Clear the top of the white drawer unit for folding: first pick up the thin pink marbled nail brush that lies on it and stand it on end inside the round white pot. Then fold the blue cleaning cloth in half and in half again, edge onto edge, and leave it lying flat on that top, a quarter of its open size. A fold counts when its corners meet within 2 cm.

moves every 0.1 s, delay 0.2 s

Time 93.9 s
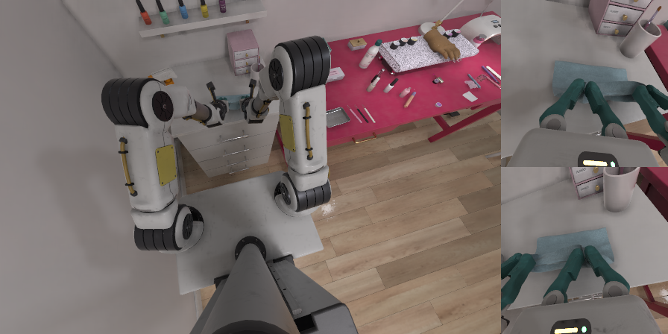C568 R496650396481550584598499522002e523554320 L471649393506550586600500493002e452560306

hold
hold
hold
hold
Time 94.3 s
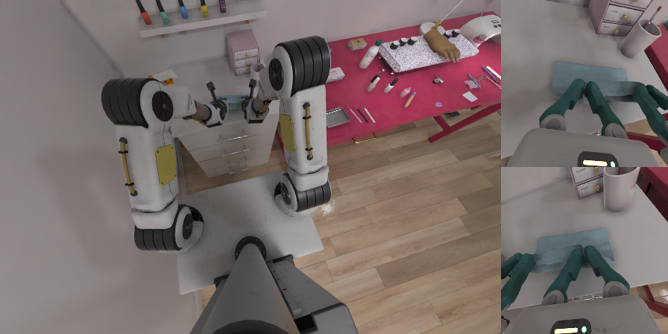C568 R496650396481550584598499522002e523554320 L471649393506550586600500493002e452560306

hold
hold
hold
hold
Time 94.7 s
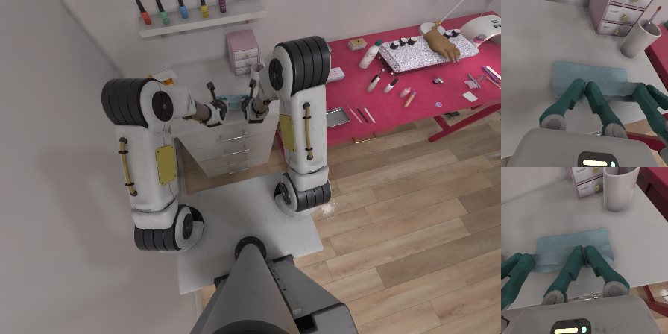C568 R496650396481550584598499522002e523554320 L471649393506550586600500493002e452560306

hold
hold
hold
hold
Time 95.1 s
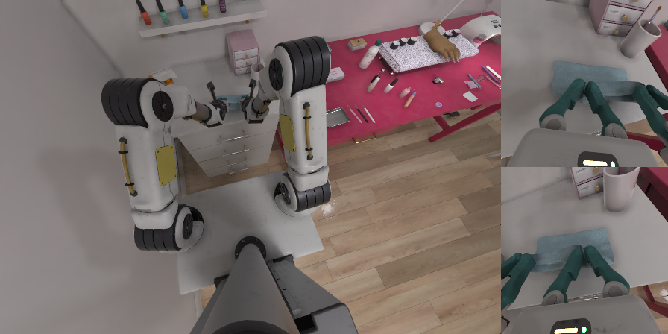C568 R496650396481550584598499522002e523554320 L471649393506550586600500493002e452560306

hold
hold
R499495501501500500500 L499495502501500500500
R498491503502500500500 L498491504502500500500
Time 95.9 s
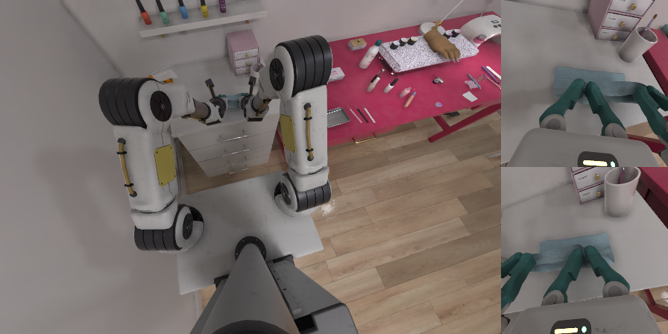C568 R495646398481548585598500522002e523553319 L470646395506548587600500493002e451559305

R496483510504500501500 L496484510504500500500
R495483510504500501500 L496483511504500500500
R495483511505500501500 L495483512505500499500
R495483511505500501500 L495482512505500499500
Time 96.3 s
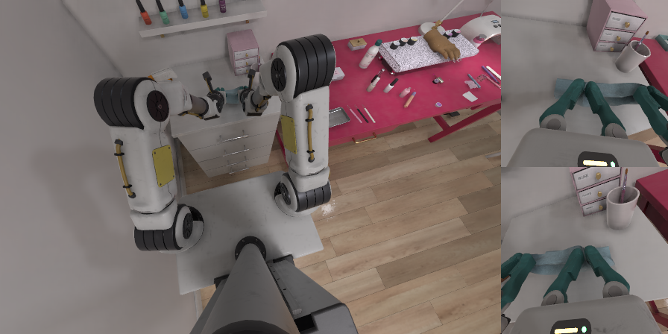C568 R494640402480544588598500522002e523552318 L469640400506544590600501493002e451558304

R494483513505500501500 L494482513506500500500
R494483514506500501500 L494482513506500500500
R495483515506500501500 L494482514506500500500
R495483516506500501500 L494483515506500499500
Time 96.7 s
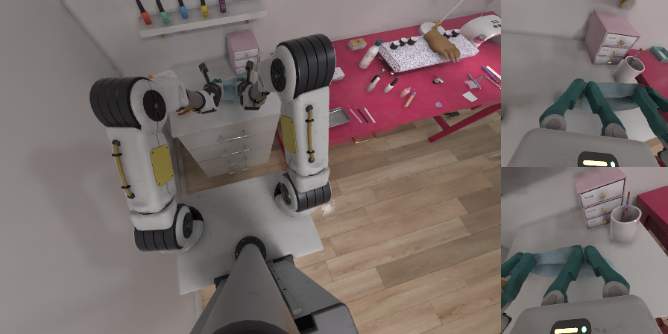C568 R492633408480538590598499522002e523551317 L467633405507537593600501493002e449558304

R494484516506500502500 L494484516506500499500
R493485516507500502500 L493485516507500500500
R493485516507500502500 L494485516507500500500
R493485516507500501500 L494486516507500500500
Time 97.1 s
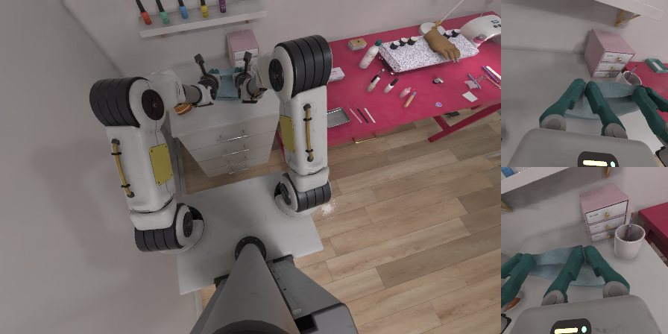C568 R489627414479529593598500522002e522552319 L464627412507530595600500493002e448559305

R494486515507500501500 L495486515507500499500
R495487515506500501500 L494486514507500499500
R495488514506499502500 L495487513506500500500
R496490512506499502500 L496489513506501500500
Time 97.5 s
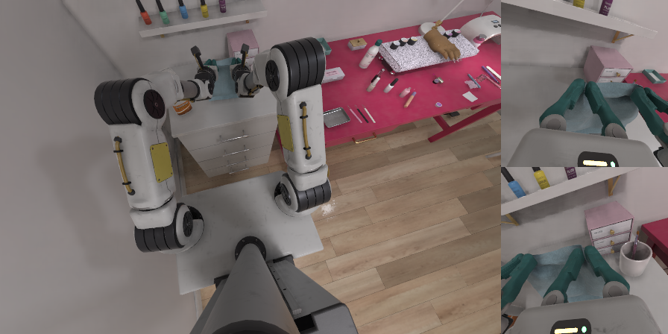C568 R487622421479520596598499522002e521555321 L462621419507520598600500493002e446562308

R497490511506500502500 L496491512506500500500
R497491511505500501500e501508509 L496491510506500500500
R496492510505500501500 L496491509505500500500
R497493507504500501500 L497492508504500499500
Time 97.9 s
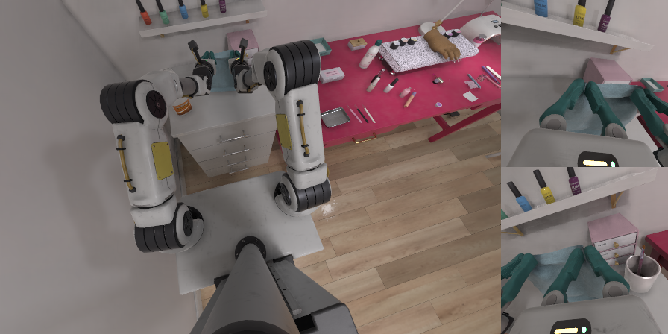C568 R485618427478512597597500522002e521557324 L460617425507512599600501493002e445565310

R498495503503500501500 L498496504
L499498501502500500500
R500499499
hold
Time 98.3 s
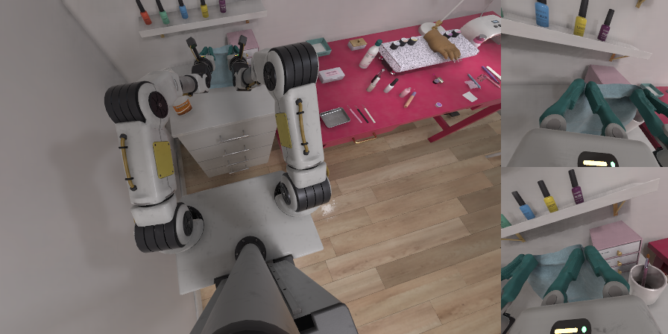C569 R485618427477507597597500523002e523562323 L460617424506508600600500494001e447569308

hold
hold
hold
hold
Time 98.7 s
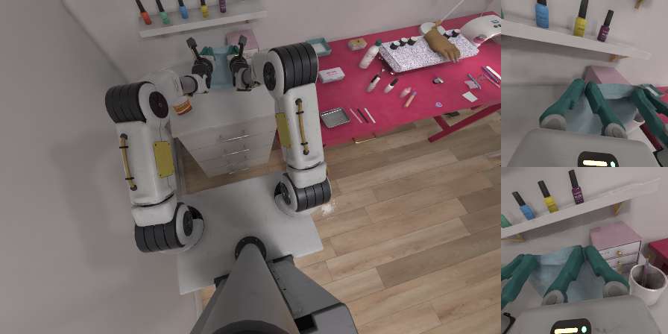C569 R485618427477507597597500523002e523562324 L460617424506507600600500494002e447570309

hold
hold
hold
hold
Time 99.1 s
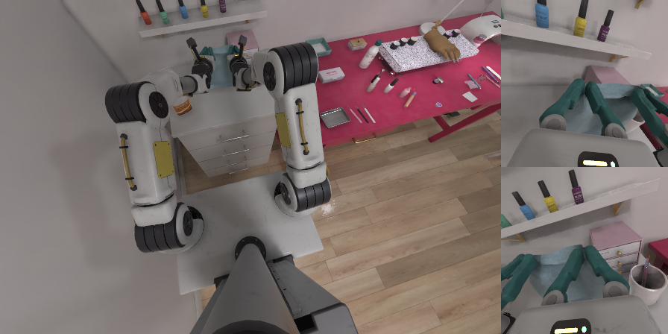C569 R485618427477507597597500523002e523562324 L460617424506507600600500494002e447570309

hold
hold
hold
hold
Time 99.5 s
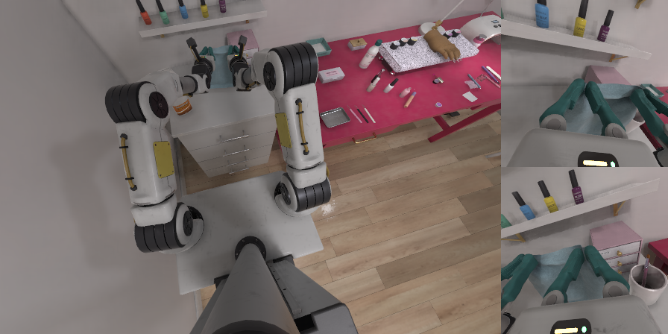C569 R485618427477507597597500523002e523562324 L460618424506507600600500494002e447570309

hold
hold
hold
hold
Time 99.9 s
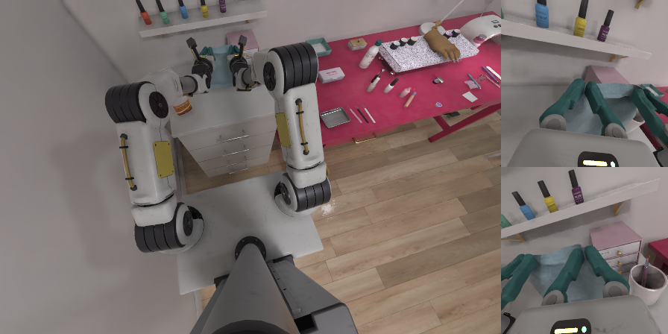C569 R485618427477507597597500523002e523562324 L460617424506507600600500494002e447570309

hold
hold
hold
hold
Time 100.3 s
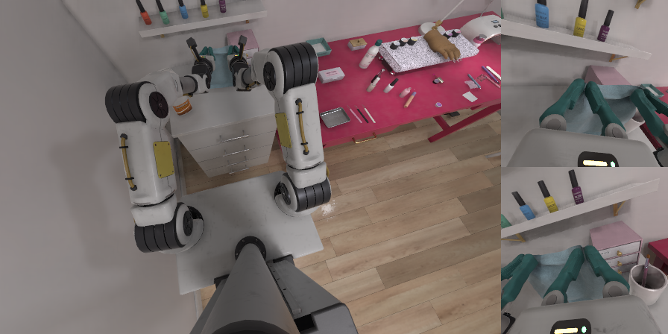C568 R484616430478507597597500522002e521560326 L459616428507507600600500493002e445568312

hold
hold
hold
hold
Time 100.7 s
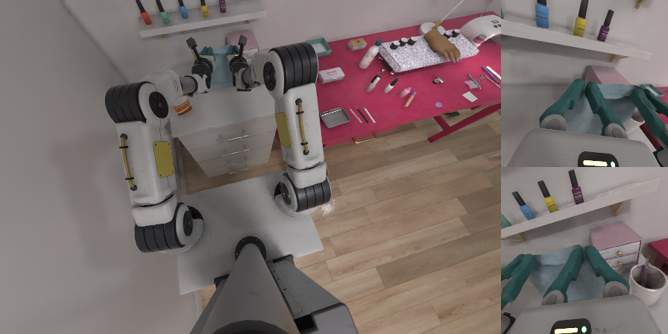C569 R485618427477507597597500523002e523562324 L460618424506507600600500494001e447570309

hold
hold
hold
hold
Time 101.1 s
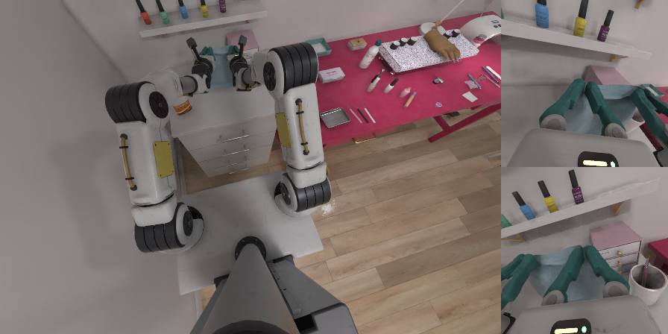C569 R485618427477507597597500523002e523562324 L460617424506507600600500494001e447570309

hold
hold
hold
hold
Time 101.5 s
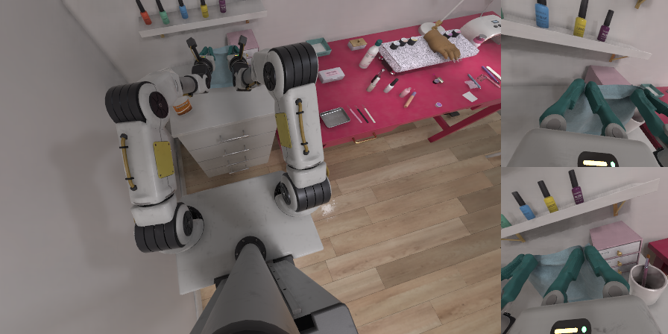C568 R484616430478507597597500522002e521560326 L459616428507507600600500493001e445568312

hold
hold
hold
hold
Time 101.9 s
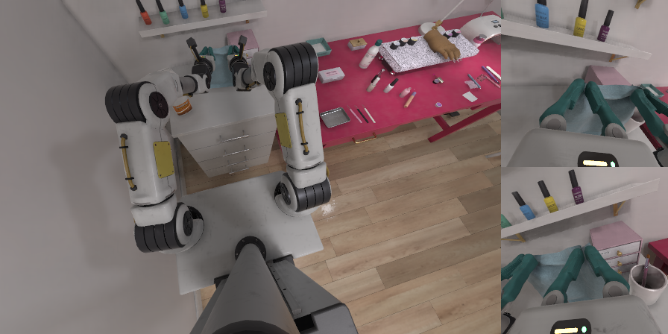C569 R485618427477507597597500523002e523562324 L460617424506507600600500494001e447570309

hold
hold
hold
hold
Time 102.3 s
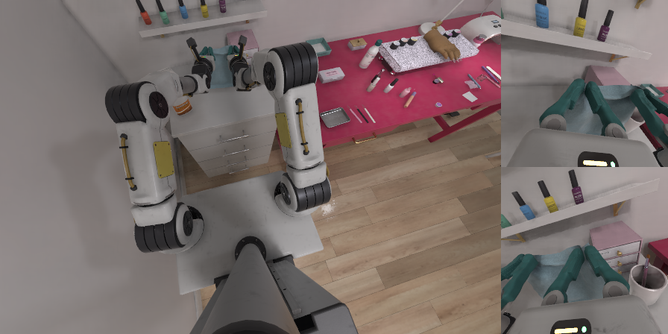C569 R485618427477507597597500523002e523562324 L460617424506507600600500494001e447570309

hold
hold
hold
hold
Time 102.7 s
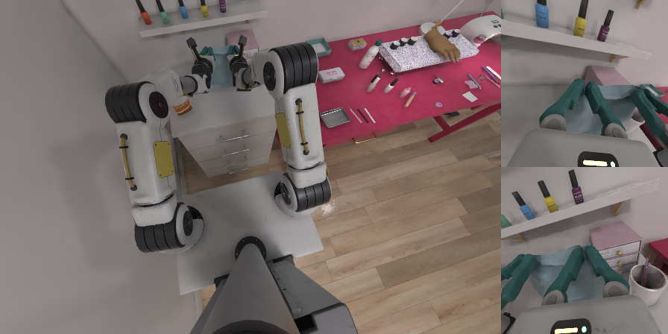C569 R485618427477507597597500523002e523562324 L460617424506507600600500494001e447570309

hold
hold
hold
hold
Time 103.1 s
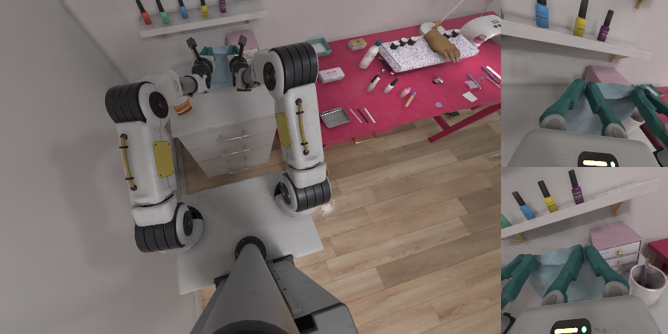C569 R485618427477507597597500523002e523562324 L460617424506507600600500494001e447570309

hold
hold
hold
hold
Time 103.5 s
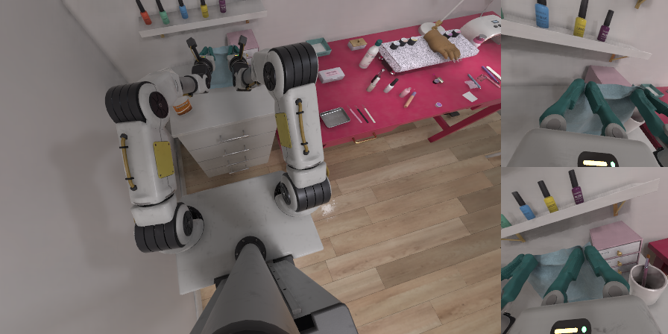C568 R484616430478507597597500522002e521560326 L459616428507507600600500493001e445568312

hold
hold
hold
hold
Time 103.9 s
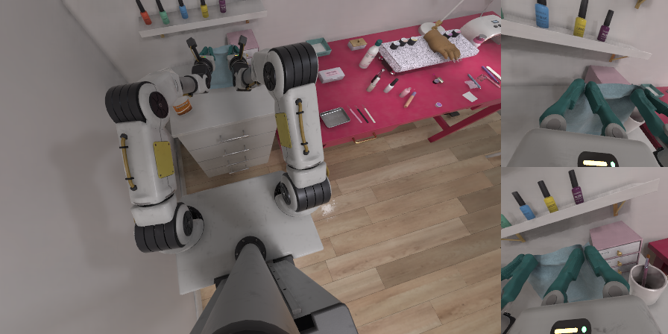C569 R485618427477507597597500523002e523562324 L460617424506507600600500494001e447570309

hold
hold
hold
hold
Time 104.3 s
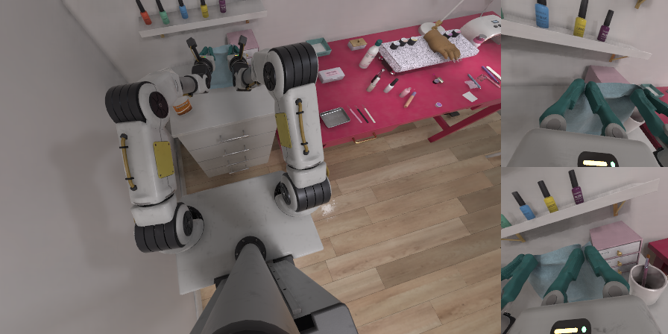C569 R485618427477507597597500523002e523562324 L460617424506507600600500494001e447570309

hold
hold
hold
hold
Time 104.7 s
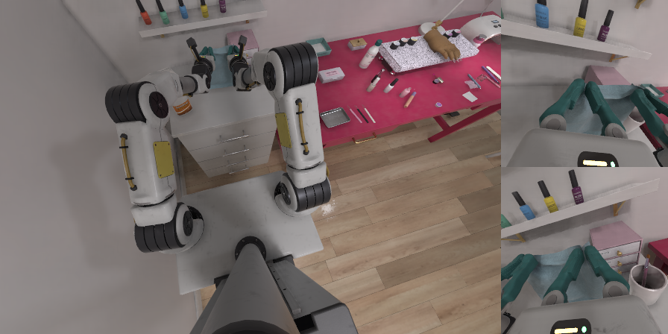C569 R485618427477507597597500523002e523562324 L460617424506507600600500494001e447570309

hold
hold
hold
hold
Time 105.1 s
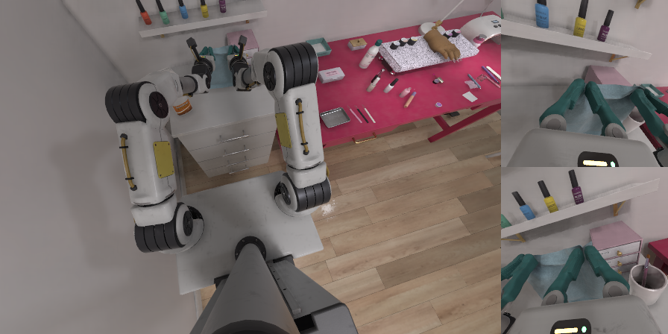C568 R484616430478507597597500522002e521560326 L459616428507507600600500493001e445568312

hold
hold
hold
hold
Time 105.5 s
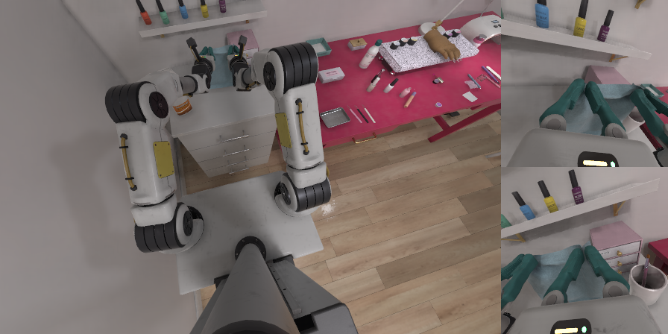C569 R485618427477507597597500523002e523562324 L460617424506507600600500494001e447570309

hold
hold
hold
hold
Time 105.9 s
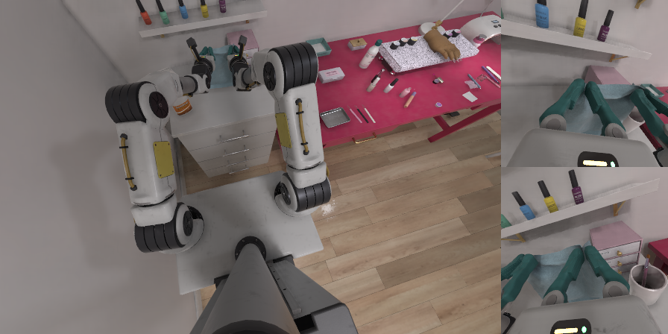C569 R485618427477507597597500523002e523562324 L460617424506507600600500494001e447570309

hold
hold
hold
hold
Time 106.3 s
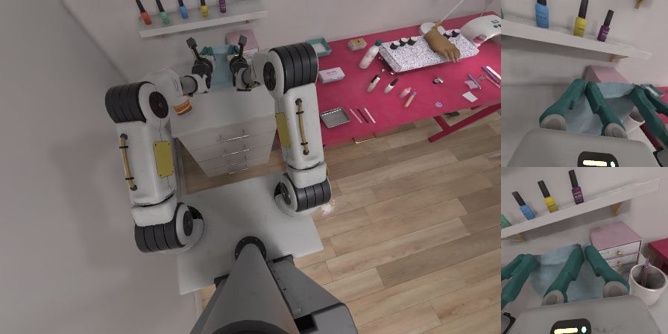C569 R485618427477507597597500523002e523562324 L460617424506507600600500494001e447570309

hold
hold
hold
hold
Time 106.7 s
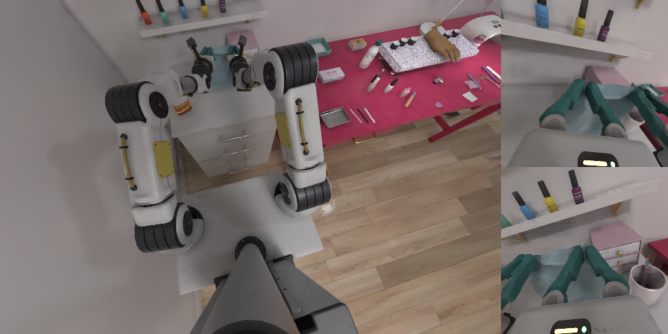C569 R485618427477507597597500523002e523562324 L460617424506507600600500494001e447570309

hold
hold
hold
hold
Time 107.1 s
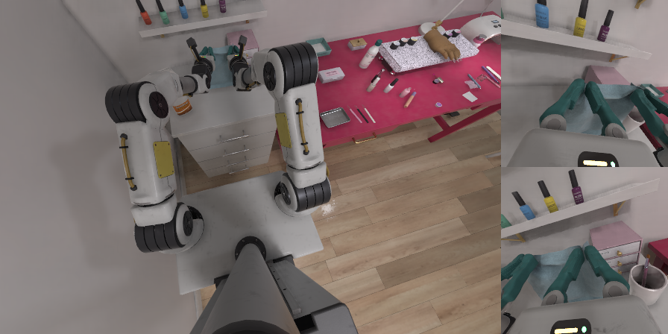C568 R484616430478507597597500522002e521560326 L459616428507507600600500493001e445568312

hold
hold
hold
hold
